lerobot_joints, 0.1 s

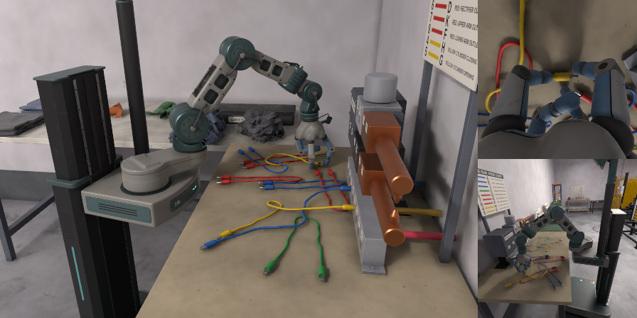R joints -59 20 31 95 3 50 114, 489 410 21, 7 2 -100, 24 -97 0, 27, tips 0 -24 155, 49 0 157, 0 22 159, 23 0 98. Torso joints 555. Base. Camera 758 -962 601, -35 86 -38, 93 36 -2
{"j1.pos": -59.3, "j2.pos": 20.1, "j3.pos": 31.1, "j4.pos": 95.4, "j5.pos": 2.5, "j6.pos": 49.6, "j7.pos": 113.6, "grip.pos": 17, "thumb_x.pos": 0.0, "thumb_y.pos": -24.4, "thumb_z.pos": 155.1, "index_x.pos": 49.4, "index_y.pos": 0.0, "index_z.pos": 157.5, "middle_x.pos": 0.0, "middle_y.pos": 21.7, "middle_z.pos": 158.9, "ring_x.pos": 23.4, "ring_y.pos": 0.0, "ring_z.pos": 98.3, "t1.pos": 555.0, "forward.pos": 0.0, "left.pos": 0.0, "turn_left.pos": 0.0}

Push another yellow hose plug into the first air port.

{"j1.pos": -59.3, "j2.pos": 20.0, "j3.pos": 31.2, "j4.pos": 95.3, "j5.pos": 2.6, "j6.pos": 49.6, "j7.pos": 113.6, "grip.pos": 16, "thumb_x.pos": 0.0, "thumb_y.pos": -23.1, "thumb_z.pos": 157.0, "index_x.pos": 49.5, "index_y.pos": 0.0, "index_z.pos": 158.0, "middle_x.pos": 0.0, "middle_y.pos": 21.7, "middle_z.pos": 158.4, "ring_x.pos": 23.5, "ring_y.pos": 0.0, "ring_z.pos": 99.0, "t1.pos": 555.0, "forward.pos": -0.1, "left.pos": 0.0, "turn_left.pos": 0.0}
